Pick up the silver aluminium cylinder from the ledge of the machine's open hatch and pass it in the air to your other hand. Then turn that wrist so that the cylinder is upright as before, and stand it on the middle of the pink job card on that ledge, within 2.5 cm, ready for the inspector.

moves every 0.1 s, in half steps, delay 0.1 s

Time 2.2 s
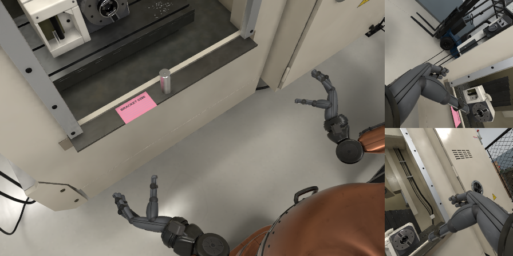C562 R585687386417505555551467579081t513490603i518589604m503590605r489590602e668647346 L471671303466495594586459530081t513510603i518411604m503411605r489410602e477624215

hold
R500502500 L500502500
R500510500e500510500 L500510500e500510500
R500520500e500522500 L500520500e500522500
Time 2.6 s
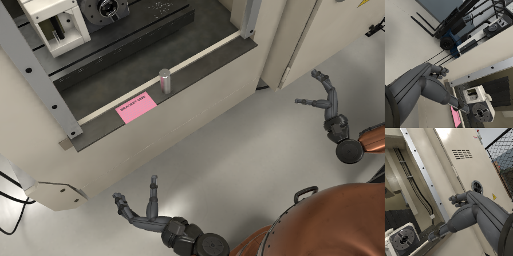C562 R585688386417505555551467579081t513490603i518589604m503590605r489590602e668648346 L471671303466495594586459530081t513510603i518411604m503411605r489410602e477625215

R500530500e502532501 L500530500e500532500
R500538500e500540500 L500538500e500540500
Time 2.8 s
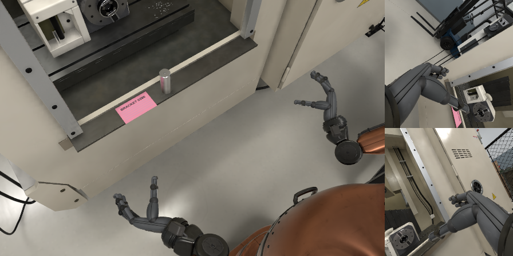C562 R585691386417505555551467580081t513490603i518589604m503590605r489590602e668652346 L471674303466495594586459530081t513510603i518411604m503411605r489410602e477628215

R500548500e498546499 L500548500e500546500
R500554500e497550498 L501552498e502550501
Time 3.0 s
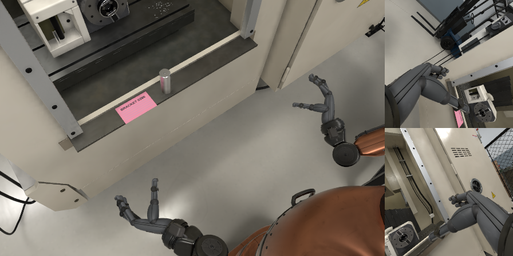C562 R585695386417505555551467579081t513490603i518589604m503590605r489590602e668657346 L471679303466495594586459530081t513510603i518411604m503411605r489410602e477633215

R501550498e497548498 L501550498e502548501
R501540498e500540500 L500542500e500542500
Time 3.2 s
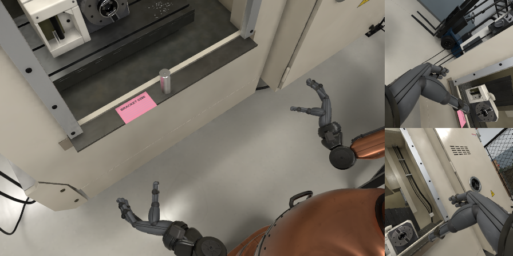C562 R585701386417505555551467579081t513490603i518589604m503590605r489590602e667662346 L471685303466495594586459530081t513510603i518411604m503411605r489410602e477638215

R500538500e500538500 L500538500e500540500
R500538500e500538500 L500536500e500538500
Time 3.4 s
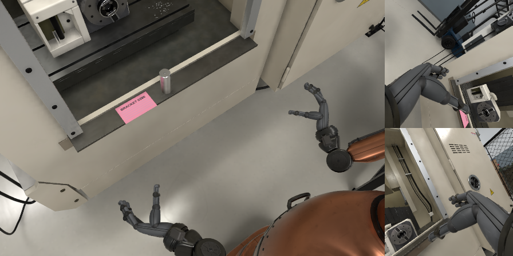C562 R585705386417505555551467579081t513490603i518589604m503590605r489590602e667666346 L471689303466495594586459530081t513510603i518411604m503411605r489410602e477643215

R500536500e500538500 L500536500e500538500
R500538500e500540500 L500540500e500540500
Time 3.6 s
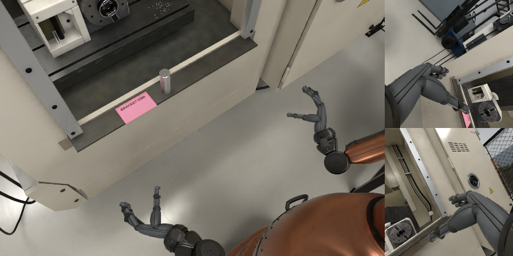C562 R585710386417505555551467579081t513490603i518589604m503590605r489590602e667670346 L471693303466495594586459530081t513510603i518411604m503411605r489410602e477647215

R500540500e500540500 L500540500e500540500
R500538500e500540500 L500538500e500538500
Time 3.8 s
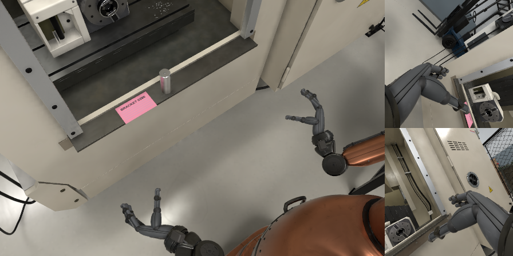C562 R585714386417505555551467579081t513490603i518589604m503590605r489590602e667675346 L471698303466495594586459530081t513510603i518411604m503411605r489410602e477651215

R500540500e500540500 L500538500e500540500
R500538500e500540500 L501538498e500540500
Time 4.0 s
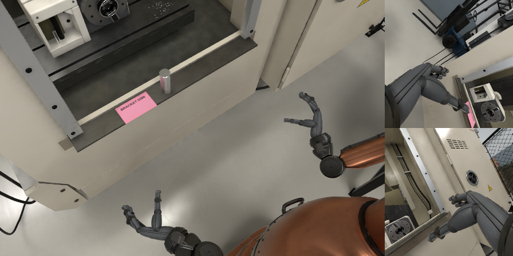C562 R585718386417505555551467579081t513490603i518589604m503590605r489590602e667679346 L471702303466495594586459530081t513510603i518411604m503411605r489410602e477655215

R501538498e500540500 L500540500e500540500
R501540498e500540500 L500540500e500540500
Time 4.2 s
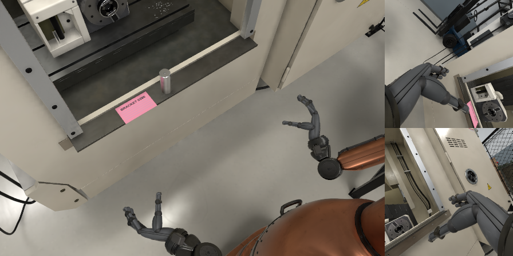C562 R585723386417505555551467579081t513490603i518589604m503590605r489590602e667683346 L471706303466495594586459530081t513510603i518411604m503411605r489410602e477660215

R500540500e500540500 L500540500e500540500
R500538500e499540502 L500538500e500538500
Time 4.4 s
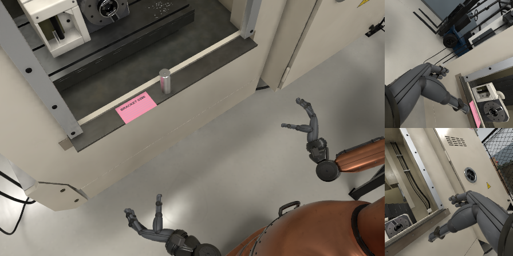C562 R585727386417505555551467579081t513490603i518589604m503590605r489590602e667688346 L471711303466495594586459530081t513510603i518411604m503411605r489410602e477664215

R500538500e500540500 L500538500e500538500
R500538500e500540500 L500538500e500538500
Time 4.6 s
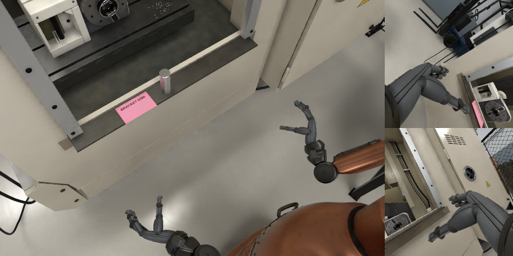C562 R585731386417505555551467579081t513490603i518589604m503590605r489590602e667692346 L471715303466495594586459530081t513510603i518411604m503411605r489410602e477668215

R500538500e500540500 L501538498e500540500
R500538500e500540500 L501538498e500540500
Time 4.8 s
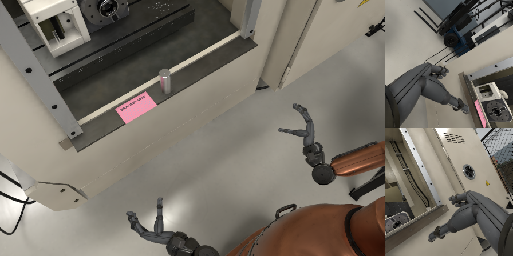C562 R585736386417505555551467579081t513490603i518589604m503590605r489590602e667696346 L471719303466495594586459530081t513510603i518411604m503411605r489410602e477673215

R500534500e502536501 L500534500e498536499
R500524500e503530502 L500524500e498528499
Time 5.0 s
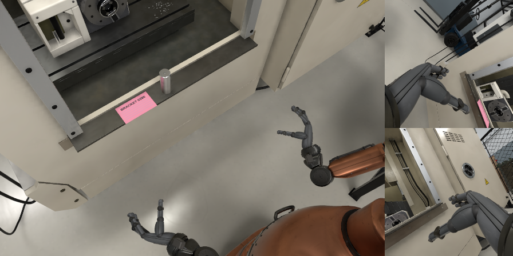C562 R585740386417505555551467579081t513490603i518589604m503590605r489590602e668700346 L471723303466495594586459530081t513510603i518411604m503411605r489410602e477677215

R500512500 L500512500
hold
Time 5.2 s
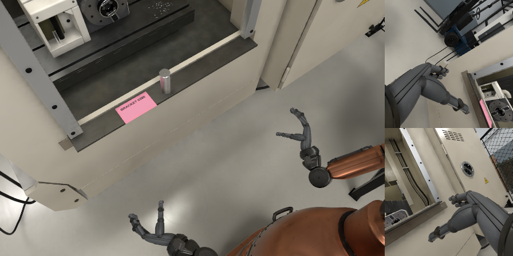C562 R585742386417505555551467580081t513490603i518589604m503590605r489590602e668702346 L471725303465495594586459530081t513510603i518411604m503411605r489410602e476679215

hold
hold
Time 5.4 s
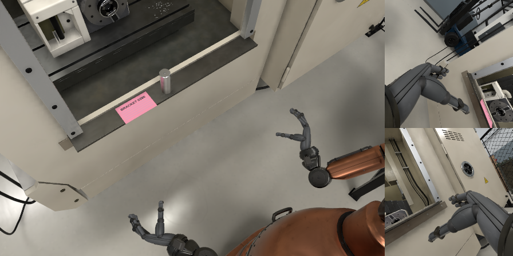C562 R585742386417505555551467579081t513490603i518589604m503590605r489590602e668702346 L471725303465495594586459530081t513510603i518411604m503411605r489410602e476678215

L500502500
hold
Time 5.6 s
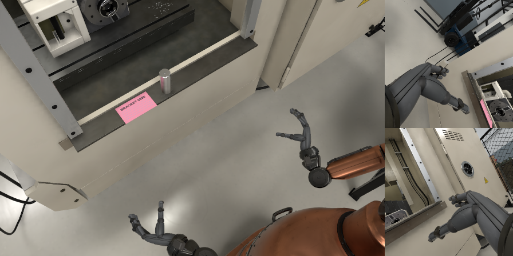C562 R585742386417505555551467579081t513490603i518589604m503590605r489590602e668702346 L471726303466495594586459530081t513510603i518411604m503411605r489410602e476678215

R493498502t500504501i500495501m500495500r500495500
R475490509497498498500
R452482519494494495500i500494501m500495500r500495500
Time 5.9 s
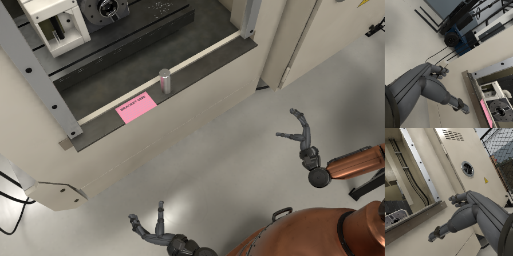C562 R584742386417505555551468580081t513492604i518586605m503587605r490587602e667702347 L471726303466495594586459530081t513510603i518411604m503411605r489410602e476679215

R434474527492490491500t500505500i500496500m500495500r500495500
R419468533490488487500t500509502i500496501m500498500
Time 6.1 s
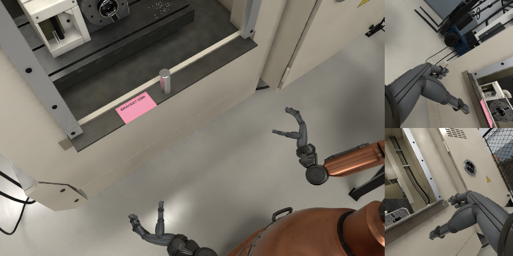C562 R578740388415508553548469582077t513494604i518583606m503584605r490584602e664700351 L471726303466495594586459530081t513510603i518411604m503411605r489410602e476679215

R408464537485486486500t500503500i500499500m500497500r500498500
R405462538484486485500t500510501i500495500m500497500
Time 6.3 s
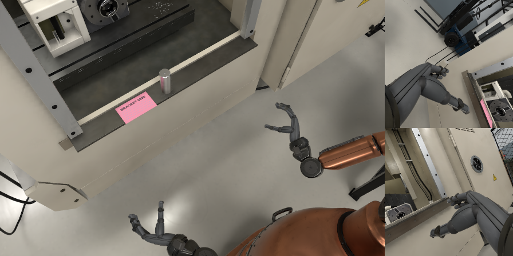C562 R569736392414515548543470585070t513499605i518580606m503582605r490581602e658695356 L471726303465495594586459530081t513510603i518411604m503411605r489410602e476679215

R402462538483484482500t500498499i500500499m500499500
R401464540482482481500t500506500i500497500m500497500
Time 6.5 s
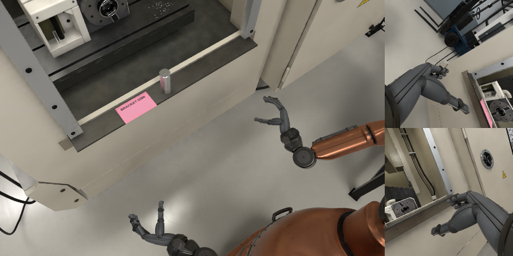C562 R558732396412522542536473589064t513502605i518578606m503580605r490581602e652690361 L471726303465495594586459530081t513510603i518411604m503411605r489410602e476679215

R401466540480482480500t500495499i500503500m500501500
R401466540480482480500m500501500
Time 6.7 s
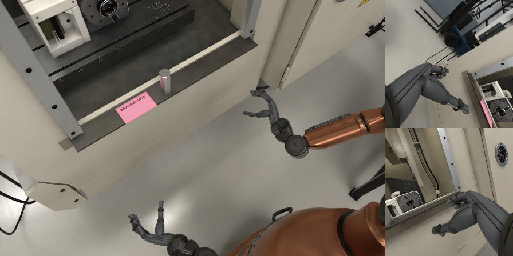C562 R547729400411531534528477593064t513503605i518578606m503579605r490581602e645683366 L471726303465495594586459530081t513510603i518411604m503411605r489410602e477679215

R401468540482482481500
R399470538482482481500
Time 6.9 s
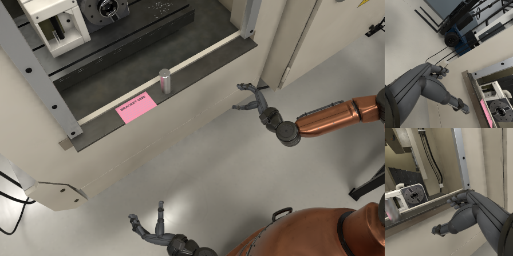C562 R536726404412540526520482596069t513499605i518580606m503581605r490581602e637675369 L471726303465495594586459530081t513510603i518411604m503411605r489410602e477679215

R401472537482484481500
R399474536483484482500e408448507
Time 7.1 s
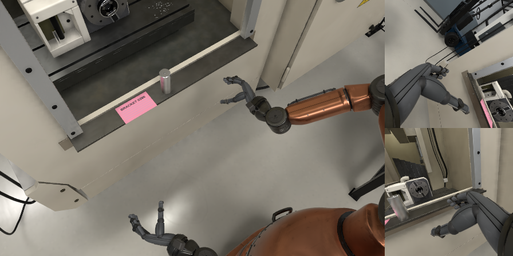C562 R525723408413547517512488598070t513498604i518580606m503581605r490581602e627668371 L471726303465495594586459530081t513510603i518411604m503411605r489410602e476679215

R396478536484486485500
R401486532485488486500
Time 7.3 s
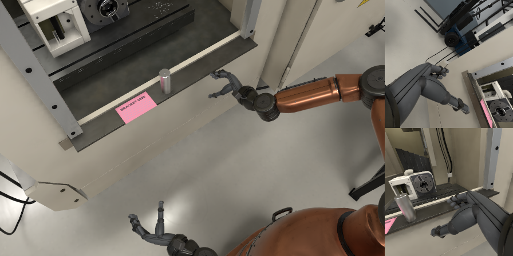C562 R514720411416553509506493600070t513498604i518580606m503581605r490581602e617664371 L471726303465495594586459530081t513510603i518411604m503411605r489410602e477678215

R411494527489490489500
R427500519493494492500
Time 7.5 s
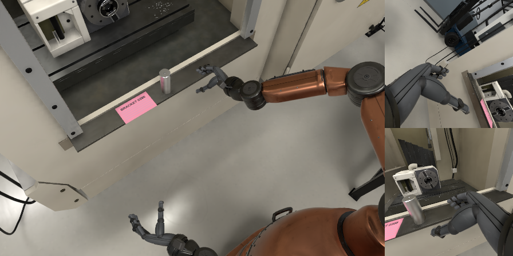C562 R504719415418557502501498600070t513498604i518580606m503581605r490581602e606661369 L471726303465495594586459530081t513510603i518411604m503411605r489410602e477679215

R447508510
R469510504
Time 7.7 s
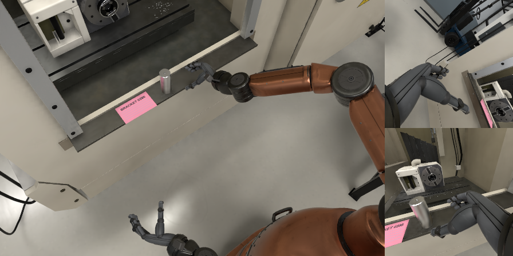C562 R496720416419559499499500600070t513498604i518580606m503581605r490581602e599661367 L471726303465495594586459530081t513510603i518411604m503411605r489410602e477679215

R488504503
hold
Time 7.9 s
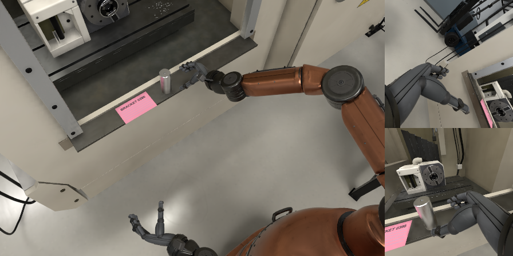C562 R493721416419559499499500600070t513498604i518580606m503581605r490581602e597662367 L471726303465495594586459530081t513510603i518411604m503411605r489410602e477679215

R501500498
hold
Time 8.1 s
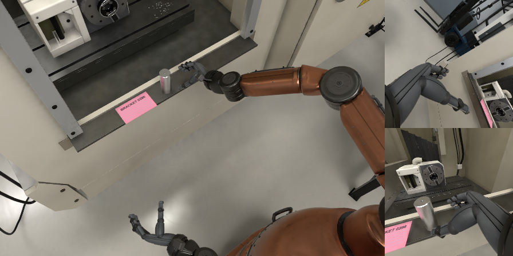C562 R493721417419559499499500600070t513498604i518580606m503581605r490581602e597662367 L471726303466495594586459530081t513510603i518411604m503411605r489410602e477678215

R493504499t500505500i500496500m500495500r500495500
R477512497
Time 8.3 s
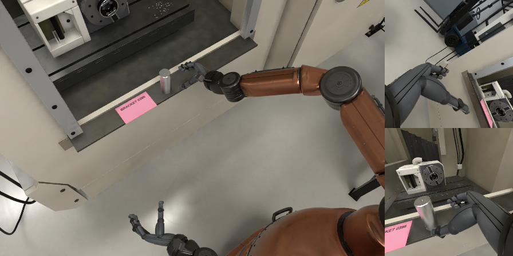C562 R493721416419559499499500600070t513498604i518580606m503581605r490581602e596662367 L471726303466495594586459530081t513510603i518411604m503411605r489410602e477678215

R461522495t500505500m500495500r500495500
R450530496t500505500i500497500m500495500r500495500
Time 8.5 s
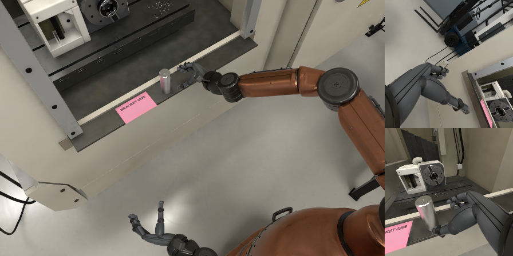C562 R490723416419559499499500600062t513502605i518577606m503577605r490577602e592665365 L471726303466495594586459530081t513510603i518411604m503411605r489410602e477678215

R450530496t500505500i500496500m500495500r500495500
R461526498t500505500m500495500r500495500
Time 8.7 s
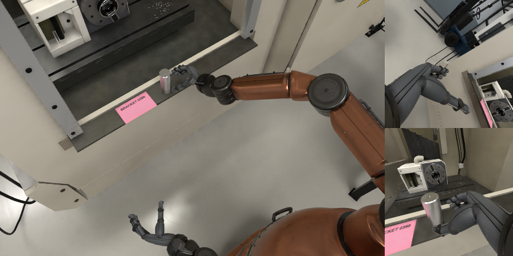C562 R484726416419559499499500600058t513505605i518575606m503574605r490574602e585669362 L471726303465495594586459530081t513510603i518411604m503411605r489410602e477679215

R477516500t500504500i500497500m500495500r500495500
R490506500t500504500i500496500m500495500r500495500
